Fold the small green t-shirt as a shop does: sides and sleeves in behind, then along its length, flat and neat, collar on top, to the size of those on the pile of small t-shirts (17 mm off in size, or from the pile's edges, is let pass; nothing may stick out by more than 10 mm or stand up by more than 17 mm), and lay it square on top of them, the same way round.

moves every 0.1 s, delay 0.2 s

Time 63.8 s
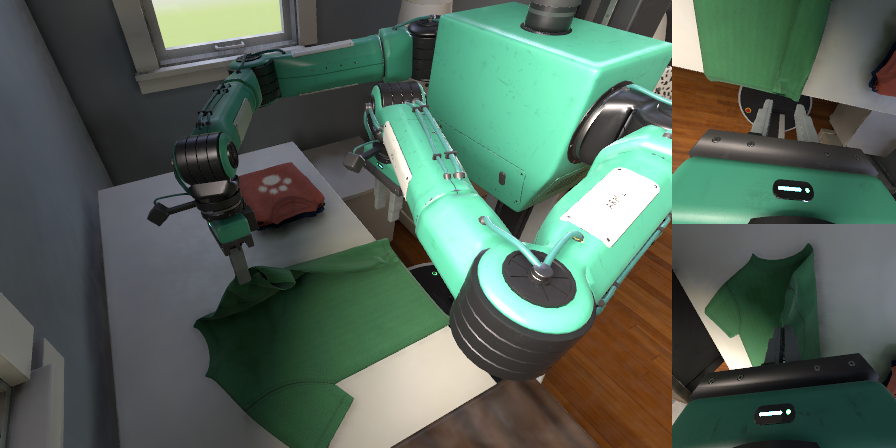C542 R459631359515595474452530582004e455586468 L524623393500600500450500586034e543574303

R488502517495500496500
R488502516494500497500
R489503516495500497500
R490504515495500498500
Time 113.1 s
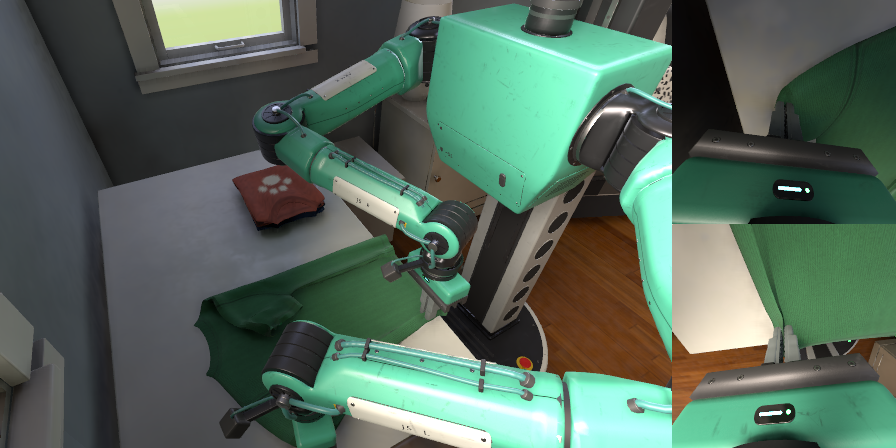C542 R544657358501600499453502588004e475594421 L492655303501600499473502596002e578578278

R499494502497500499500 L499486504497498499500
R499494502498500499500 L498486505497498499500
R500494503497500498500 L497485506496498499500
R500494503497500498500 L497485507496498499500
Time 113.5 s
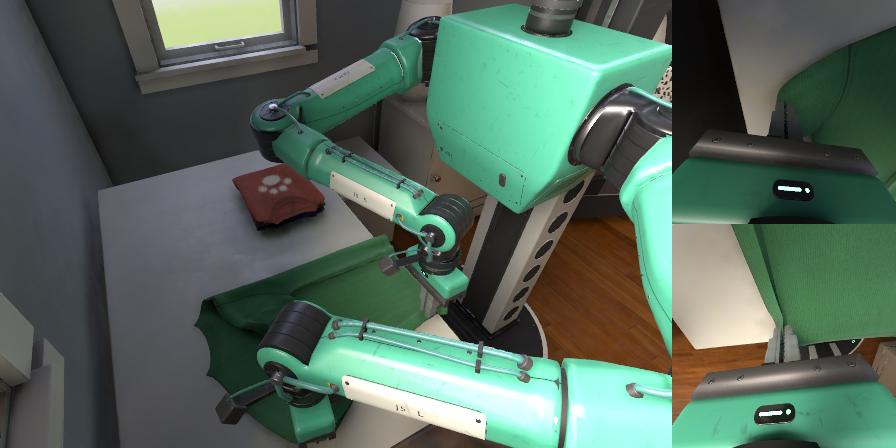C542 R543655359503600495453506588004e473593423 L491649304503600494470507595002e576575279

R499494504497500498500 L497484509496498499500
R499494504496500498500 L496484510496497498500
R498494504496500498500 L495484511496497498500e485488508
R498494505497500498500 L494485512496497498500
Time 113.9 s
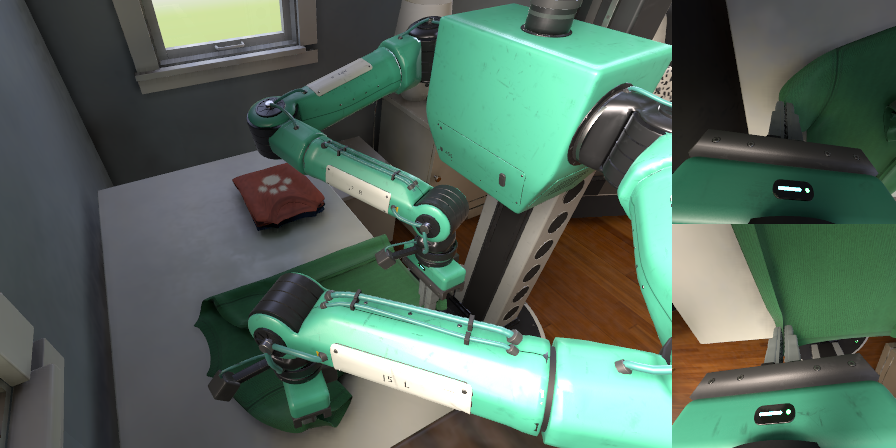C542 R543652360506599490453511588004e471593427 L490643307504599488467513593002e572571281

R498494506496500498500 L493484513495497498500
R498494505496500498500 L493485515495497498500
R498494506496500498500 L492486517495497498500
R497495506496500498500 L492487518495497498500
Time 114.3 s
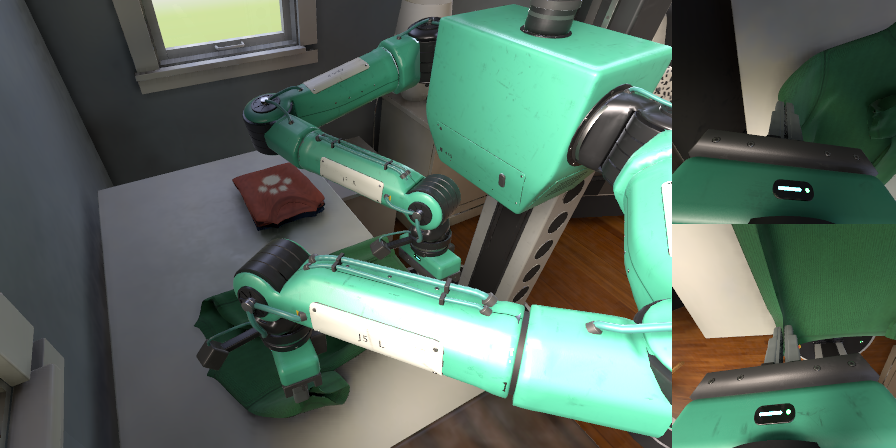C542 R542650361508598485454518587004e468594431 L487637312508598482463520591002e565566285

R497495507496500498500 L491488520495497498500
R497496508496500498500 L490489521495497498500
R497496508496500498500 L489491522495497498500
R496496508495500498500 L489492522495497498500
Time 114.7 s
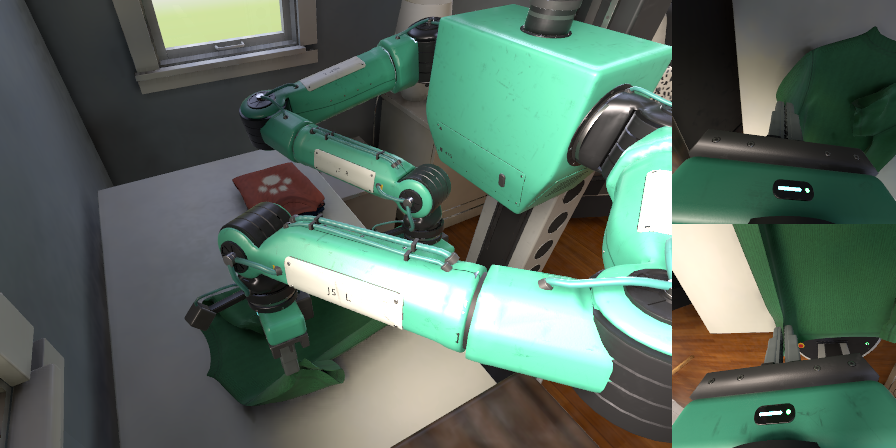C542 R541648363511597480454523586004e466594436 L483632319511596476460526588002e559564289

R497497508495500497500 L489494523495497497500e476495522
R497498508496500497500 L488495523495497497500
R497498508496500498500 L488497523495497498500
R497499508496500498500 L489499523496497498500
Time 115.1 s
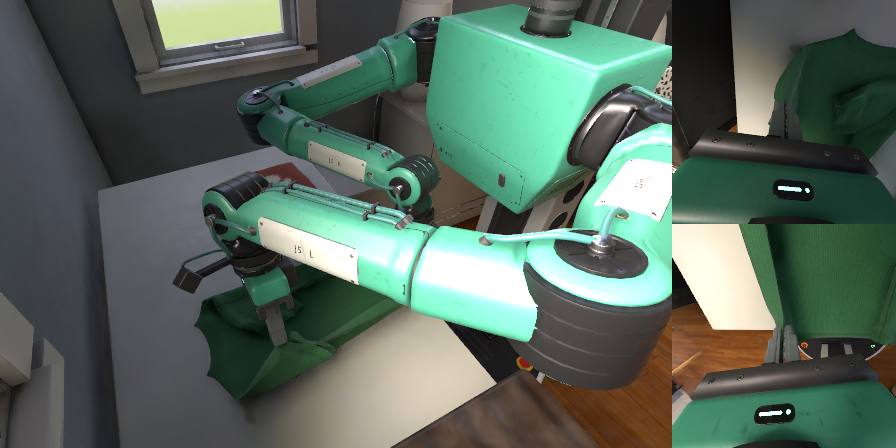C542 R539647367514595473455530584004e463596443 L478629328516594470457534583002e549562298

R497500508495500498500e494502520 L489501522496497497500
R496500507495500498500 L489503522495497497500
R497500507496500497500 L490504521495497498500e478504528
R497501507496500497500 L490505521495497498500e480498530
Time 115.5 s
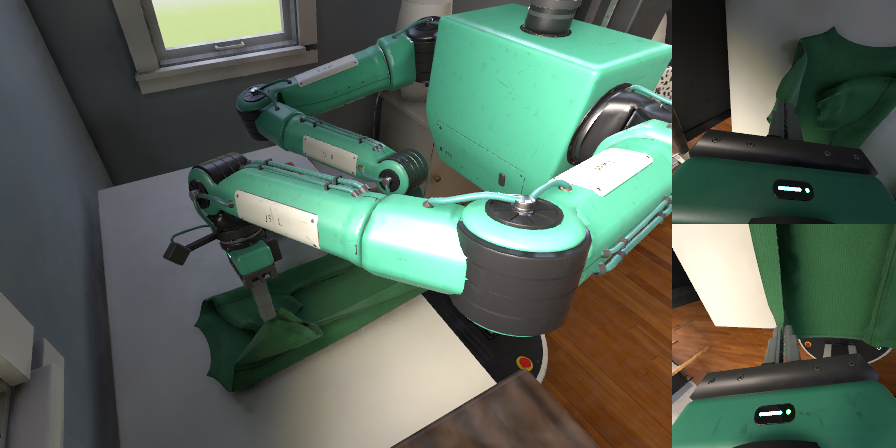C542 R537647370518592466456538581004e460597453 L472629339522590464454543578002e537563311

R498502507496500498500 L491507519496497498500e480495532
R498502506496500498500 L492508518496497497500
R498503505496500498500 L492509516496497497500
R498503505496500498500 L493510515496497498500
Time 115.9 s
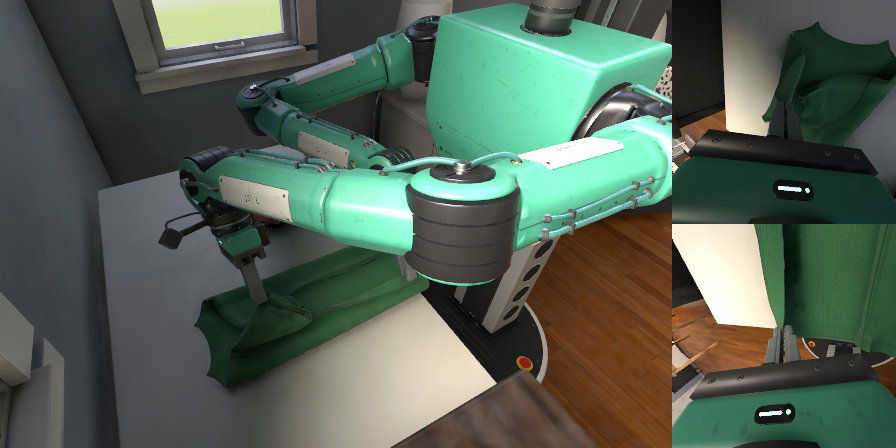C542 R536647373521590461458545579004e459600461 L468632348528587459452550573002e529562324

R498503505496500498500 L494511513496498498500
R499503504496500498500 L495511512496498498500
R499504503497500498500 L495512511496497498500
R500503503497500498500 L496511509496497498500
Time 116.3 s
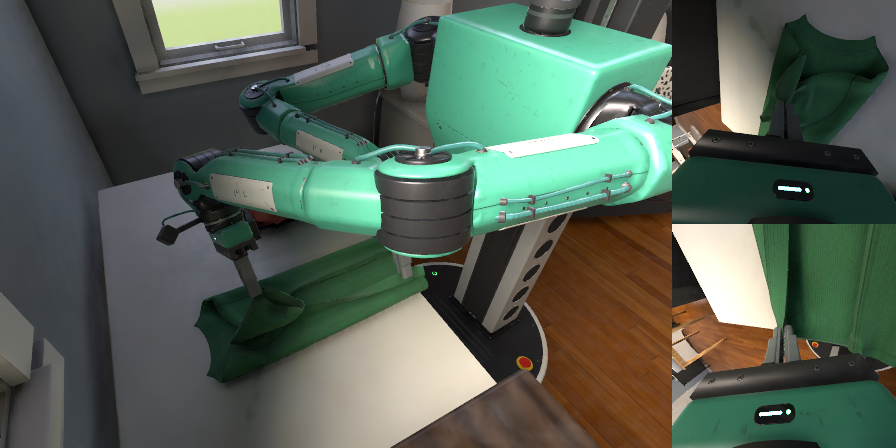C542 R535649375524586456459550576004e459603468 L464637354533583455452556567002e524567335

R500503502497500499500 L497511507497498497500
R500503502497500499500 L498511506497498498500
R500504502497500498500 L499511505497498498500
R500503501497500498500 L499511504497498498500
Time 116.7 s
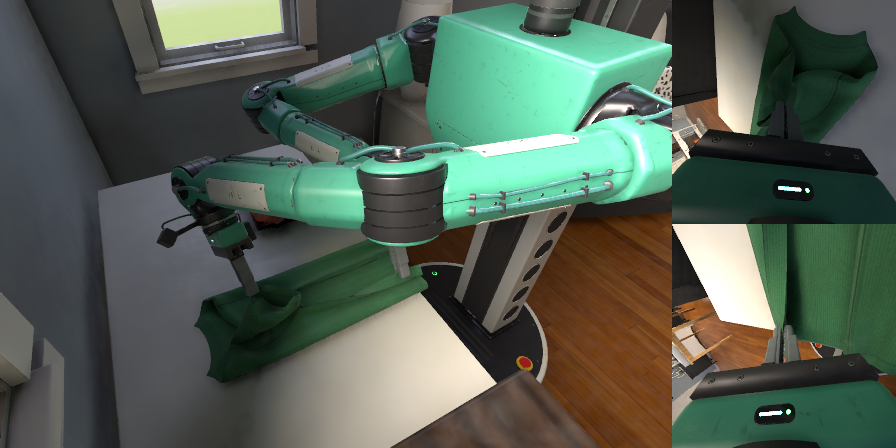C542 R534651377526584452460555574004e459606473 L462642358538579452451561562002e521573343

R500503501497500499500 L500510503498499498500
R501503500497500499500 L500509502498499499500
R501502500498500499500 L501508501498498499500
R501502500498500499500 L501508501498498499500
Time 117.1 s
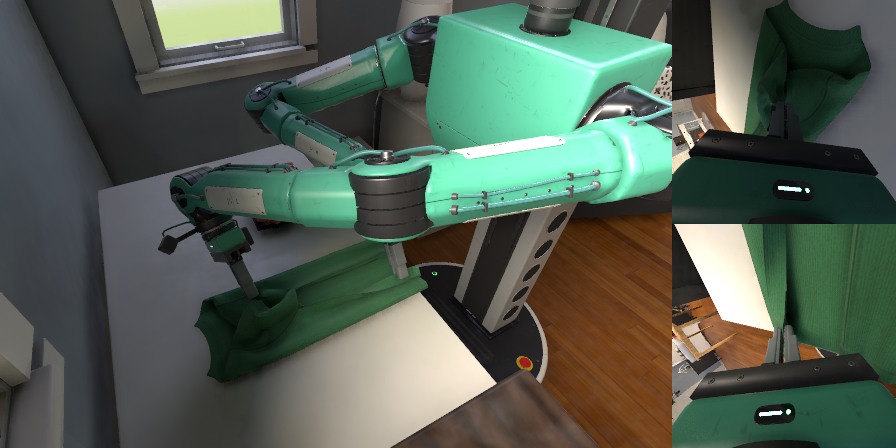C542 R534652377528581448462559571004e460607477 L461646360542576450452565559002e519577348

R501502500 L501506501498499499500
R501502500499500499500 L501505500
L502503499499500499500
hold
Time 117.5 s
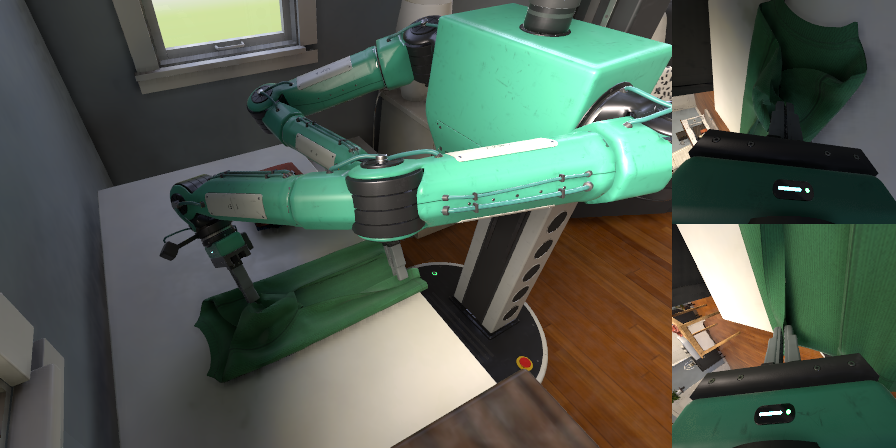C542 R534653377529579446462561570004e461609479 L461650360544574449452567556002e519581353

L501498500
hold
hold
hold
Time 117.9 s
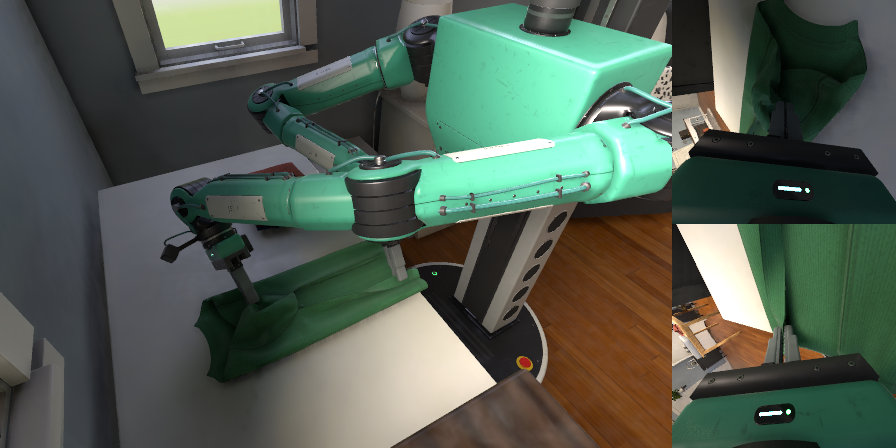C542 R534654377530579446463562569004e461610480 L461651360545573449452568555002e519582354

R502499499 L502499499
R502499498 L503500498
hold
L502499499
hold
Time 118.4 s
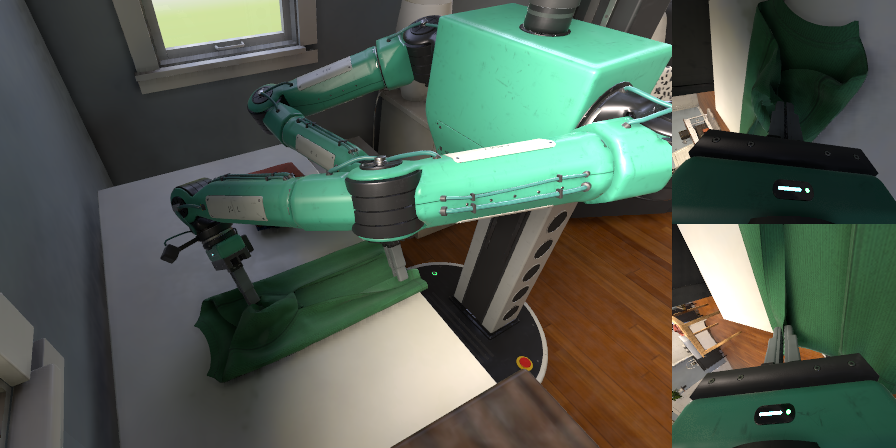C542 R534654377530579446463562569004e461610479 L461651360545573449452568555002e519582353

hold
L501499501
L500498502
R501500501 L500498503
R501500502 L500498504
R501499502500500499500 L499499505500499500500
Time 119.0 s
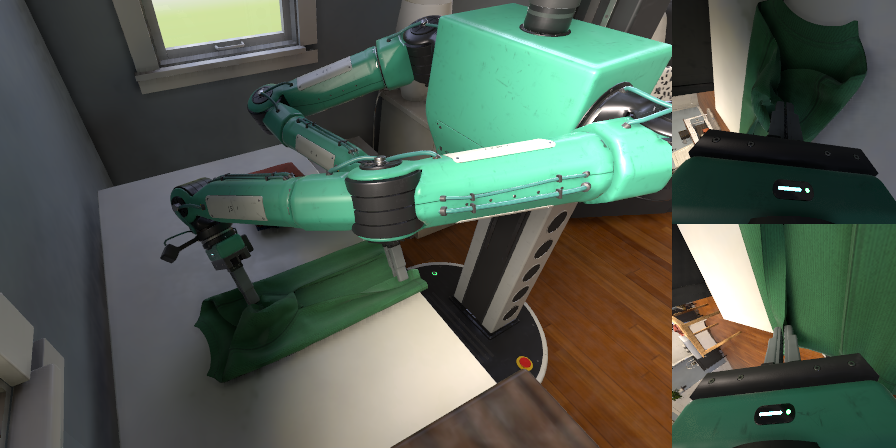C542 R534654377530579446463562569004e461610479 L461651360545573449452568555002e519582354

L499499504
L500499503
R501500500501500500500 L501498503
hold
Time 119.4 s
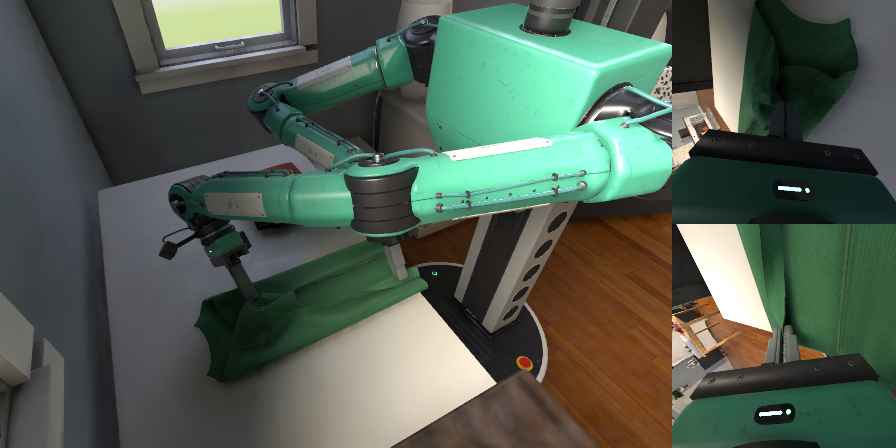C542 R534654378530578446463562569004e461610480 L460651362546573449452568555002e518583357

R501499500 L501499500
R501499500
hold
hold
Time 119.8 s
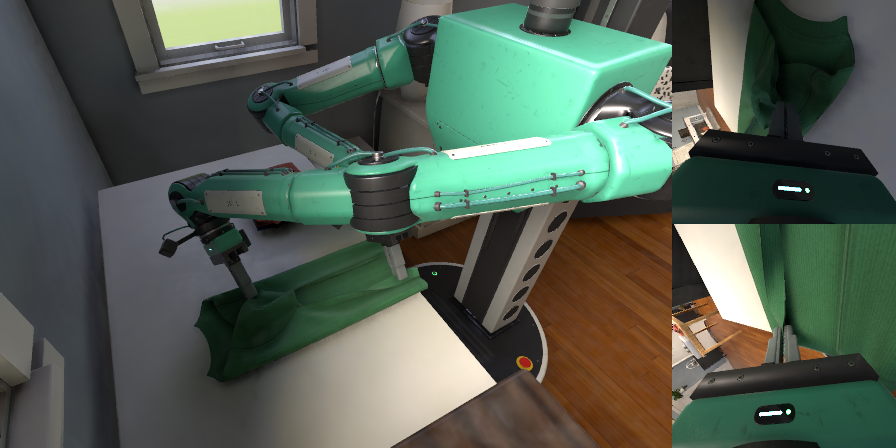C542 R533654378530579447463561570004e461609480 L460650363546573449452568555002e518584358

R501498500500499500510 L502498500500500501512e501497500
R500498501 L503497500e500494500
R500499502503500502500 L502497500e500499502
R500500503507500504500 L500498502501501501500
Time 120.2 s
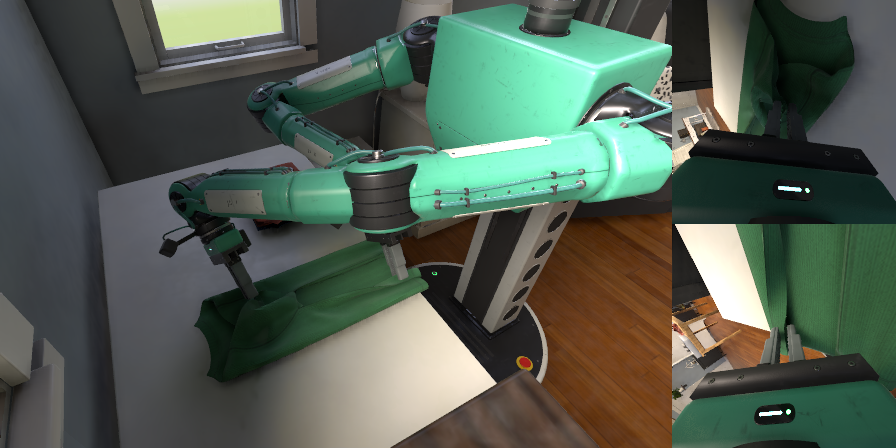C542 R533653378531579447463561570014e460609481 L460650363545573449451568555014e518582358

R499500504509500505500 L499499503503501502500
R498500505510500506500 L498498504504500504500
R498501506510500506500e496485482 L497499506506500505500
R497501506510500506500 L496499507507500506500
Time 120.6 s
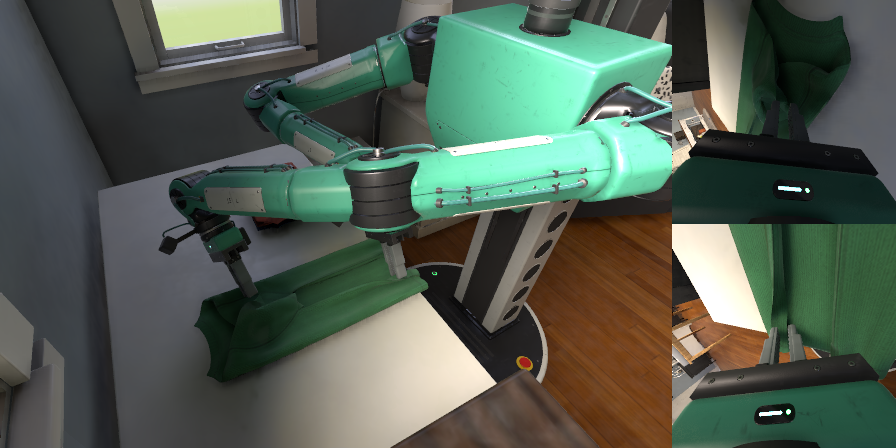C542 R532654380525587457459550577014e459605474 L459650365542576451450565557014e518581356

R497500507510500506500 L496498507507499506500
R497499507510500506500 L496496508507500506500
R497498506510500506500 L496495508507500506500
R498496506510500506500 L496493507507500506500
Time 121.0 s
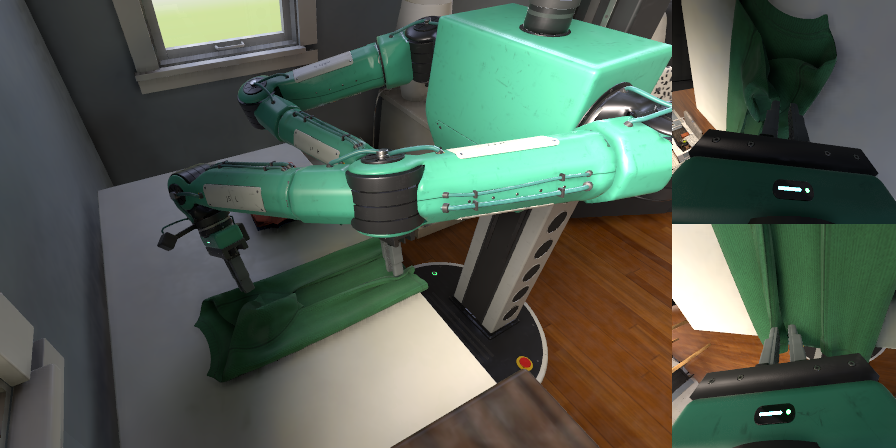C542 R530654383517594470456534583014e458599466 L456649368535584460445554564014e519579352

R498492506509500506500 L497490507507500507500
R498488505508499505500 L497487506507500507500
R499483504507500504500 L497483505507500506500
R500478503507500504500 L498479505507499506500
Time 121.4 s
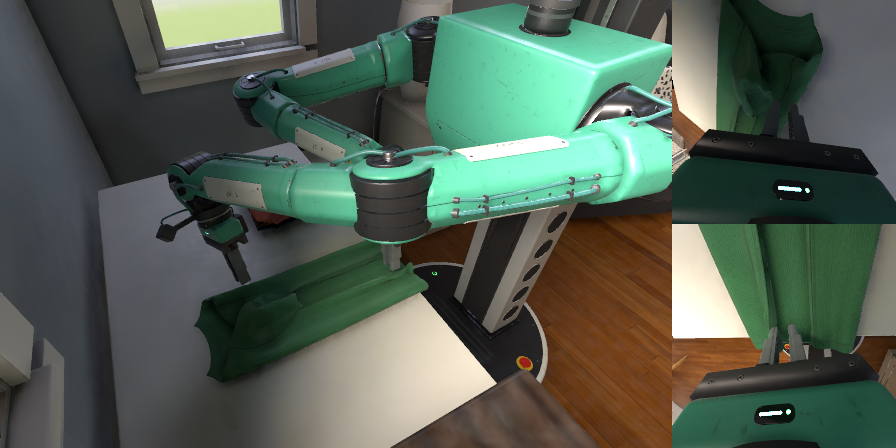C542 R529651385510598482454521586014e458594460 L455646371528590467440543568014e520576347

R500476502506500503500 L499477504506499505500e504485488
R501476501504500502500 L499475502505500505500e504484489
R501478501503500502500 L500478502505500504500e504487490
R501483500503500502500 L501483501504500503500e504493491
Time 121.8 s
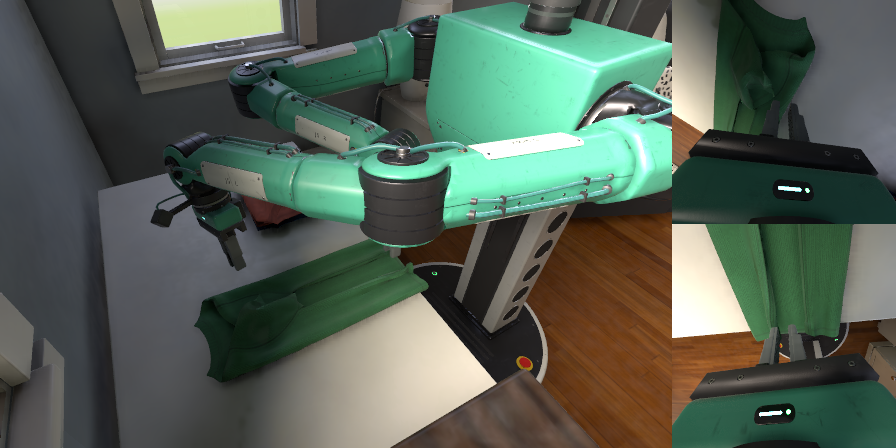C542 R528641387505600492453510588014e458584453 L453636373519595477437530572014e522568339

R501489499 L501490500
L501496500
hold
hold
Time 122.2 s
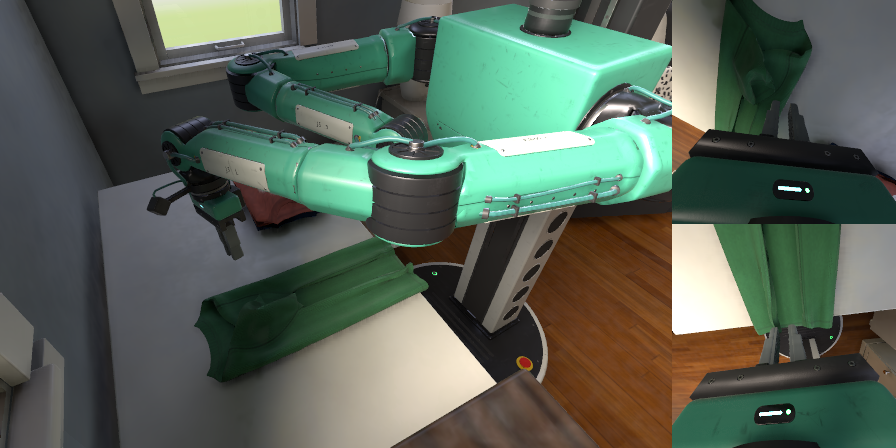C542 R528636387504600494453507588014e458581451 L453632373517597481436526573014e523566336

R501500498500497500500e500497500 L503500497500498501500
R502500496500494500503 L506500494500496501500
R502501495500492501500 L507500491501494501500
R503501495500491501503 L508500491501494502503
